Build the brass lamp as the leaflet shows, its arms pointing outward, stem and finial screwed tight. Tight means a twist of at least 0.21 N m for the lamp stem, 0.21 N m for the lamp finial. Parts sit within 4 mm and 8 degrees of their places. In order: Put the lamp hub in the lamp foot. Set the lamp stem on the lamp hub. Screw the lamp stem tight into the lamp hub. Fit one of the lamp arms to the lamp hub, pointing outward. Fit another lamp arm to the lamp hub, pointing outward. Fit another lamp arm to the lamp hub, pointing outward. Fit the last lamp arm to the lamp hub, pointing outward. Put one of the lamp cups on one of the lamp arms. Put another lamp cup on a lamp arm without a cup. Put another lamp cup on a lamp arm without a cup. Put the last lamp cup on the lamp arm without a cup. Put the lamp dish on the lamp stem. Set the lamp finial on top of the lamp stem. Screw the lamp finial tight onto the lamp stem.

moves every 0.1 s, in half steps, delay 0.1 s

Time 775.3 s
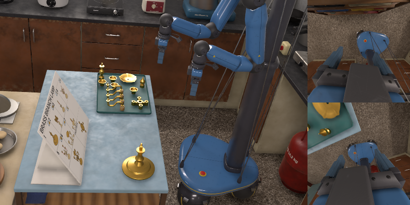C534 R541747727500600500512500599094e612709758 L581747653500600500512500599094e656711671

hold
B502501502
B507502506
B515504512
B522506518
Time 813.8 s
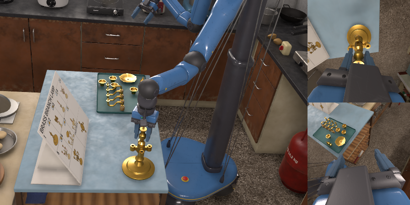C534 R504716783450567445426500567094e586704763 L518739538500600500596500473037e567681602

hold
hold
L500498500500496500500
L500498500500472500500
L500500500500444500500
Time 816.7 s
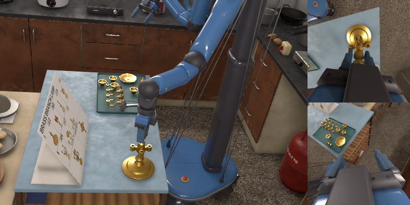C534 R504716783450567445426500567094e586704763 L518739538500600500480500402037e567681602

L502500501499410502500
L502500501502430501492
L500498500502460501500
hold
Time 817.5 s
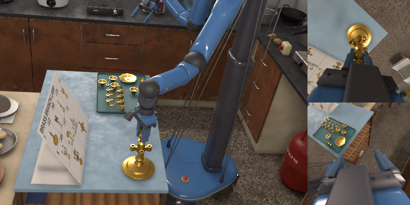C534 R504716783450567445426500567094e586704763 L519739538499600500551500414029e567682602

L500500500500500500492
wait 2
L500500500500528500500
L500500500498560499500
L500500500498584499500
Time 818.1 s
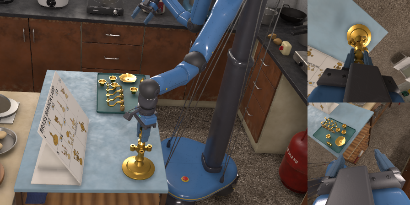C534 R504716783450567445426500567094e586704763 L519739538499600500544500410028e567682602

L500500500498600499500
L500500500498608499500
L500500500498608499500
L500500500497608500500
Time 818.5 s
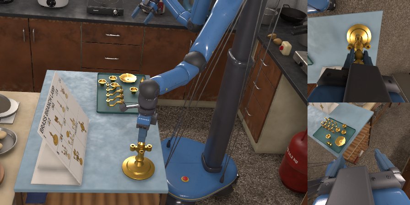C534 R504716783450567445426500567094e586704763 L519739538499600500473500404028e567681601

L500500500496610499500
L500500500496610499500
L499500502497610500500
L499500502497608500500
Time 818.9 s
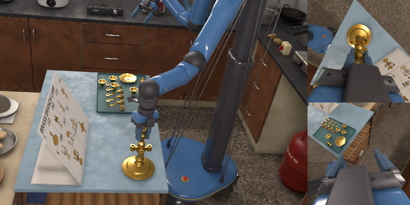C534 R504716783450567445426500567094e586704763 L519739538500600501411500455028e567681601

L499500502496610502500
L502498501496610502500
L502498501496610502500
L500498503496608502500
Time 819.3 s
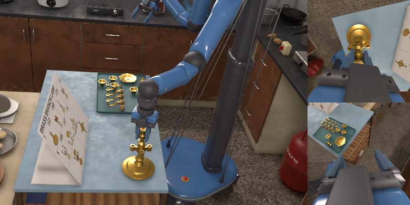C534 R504716783450567445426500567094e586704763 L519739538500600501407500537028e567681601

L500498503497608503500
L502498501499610502500
L502498501499610502500
L502498501499608502500
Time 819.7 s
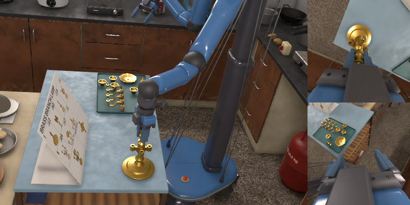C534 R504716783450567445426500567094e586704763 L518739538500600500464500593028e567681601

L502498501499608502500
L502498501499610502500
L502498501499610502500
L502498501499610502500
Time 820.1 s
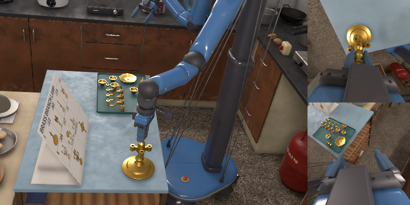C534 R503716783450567445426500567094e586704763 L518739538500600500545500589028e567681601

L500498500499608502500
L500498500499608502500
L500498500499606502500
L500498500499592502500
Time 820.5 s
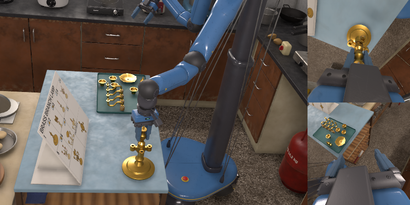C534 R504716783450567445426500567094e586704763 L519739538500600500596500527028e567681601

L500498500499570502514
L500498500499540502509
hold
hold
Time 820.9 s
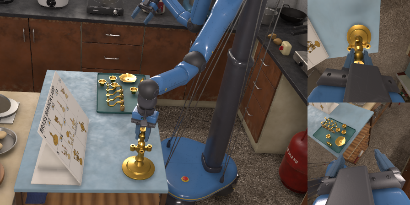C534 R504716783450567445426500567094e586704763 L519739538500600500597500474028e567681601

hold
hold
hold
hold
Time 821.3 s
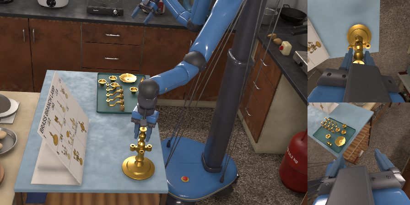C534 R504716783450567445426500567094e586704763 L518739538499600500596500474037e567682602

L500500500500496500500
L500500500500472500500
L500498500500444500500
L500498500500418500500
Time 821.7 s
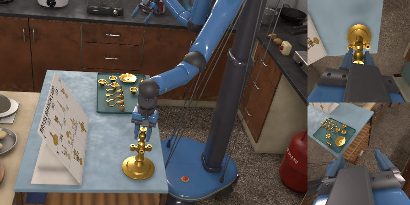C534 R504716783450567445426500567094e586704763 L518739538499600500599501489037e567682602

L500500500500400500500
L500500500502392501500
L500500500502392501500
L503498500500392500500
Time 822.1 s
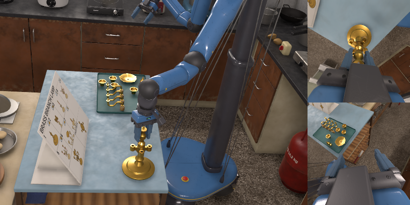C534 R504716783450567445426500567094e586704763 L518739538499600500580501560037e567682602

L502498501500390500500
L500500500502390501500
L500500500502392501500
L500500500500392500500
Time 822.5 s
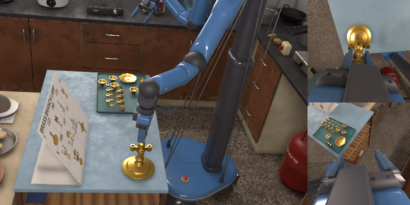C534 R504716783450567445426500567094e586704763 L519739538499600500509501600037e567682602

L500500500500390500500
L500500500502390501500
L500498500502392501500
L500498500502392501500
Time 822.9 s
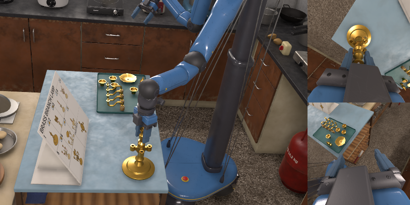C534 R504716783450567445426500567094e586704763 L518739538499600499432500574037e567682602

L500500500502390501500
L502500501500390500500
L502498501500390500500
L500500500502392501500
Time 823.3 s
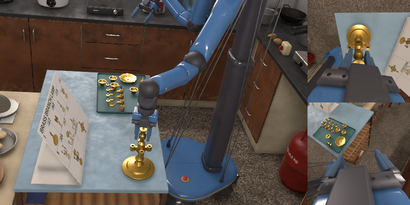C534 R504716783450567445426500567094e586704763 L519739538500600499400500499037e567682602

L500500500502392501500
L500498500500392500500
L500498500500390500500
L500500500502390501500
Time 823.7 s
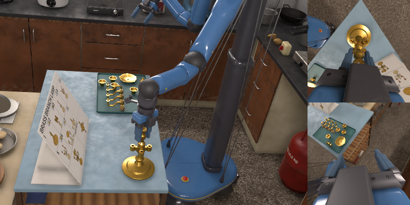C534 R504716783450567445426500567094e586704763 L519739538500600499433499426037e567682602

L500500500502390501500
L500500500500390500500
L500500500500394500500
L502500501500410500500
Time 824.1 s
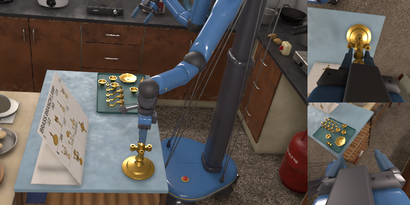C534 R504716783450567445426500567094e586704763 L518739538500600500511500401037e567681602

L502500501500432500492
L500498500500462500500
hold
L500500500500498500492
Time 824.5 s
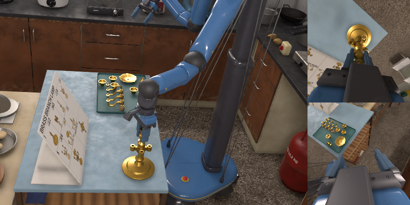C534 R504716783450567445426500567094e586704763 L519739538500600500551500414029e567682602

hold
L500500500500500500492
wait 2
L500500500500528500500
L500500500500560500500
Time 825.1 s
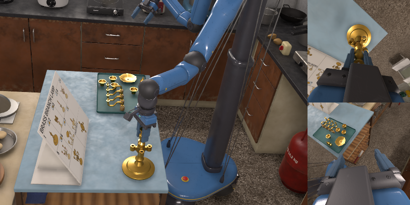C534 R504716783450567445426500567094e586704763 L519739538500600500551500414028e567681601

L500500500500584500500
L500500500500600500500
L500500500499606502500
L500500500497608500500
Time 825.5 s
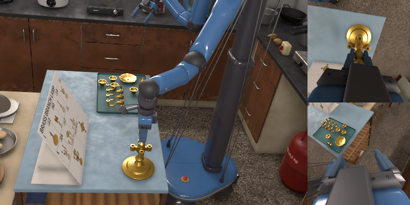C534 R504716783450567445426500567094e586704763 L519739538500600500494500400028e567681601

L499500502497610500500
L499500502497610500500
L500500500497610500500
L500500500497608500500
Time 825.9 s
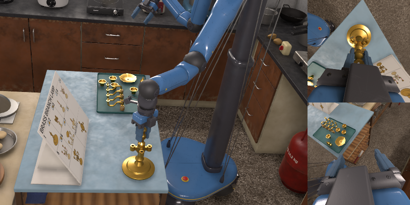C534 R504716783450567445426500567094e586704763 L519739538500600500422500438028e567681601

L500500500497608500500
L500498500497610500500
L500498500497610500500
L502498501497610500500
